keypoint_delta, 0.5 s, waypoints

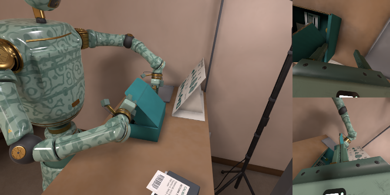R -75 349 647, 11 -8 99, 51 -85 -13, 2. L 56 485 898, -7 96 -29, 23 30 93, 84. Base. Camera 565, 0 47 88, 100 0 0

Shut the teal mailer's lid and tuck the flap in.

R491521501505519499482521505 L500504499500498500502505507 B500500500
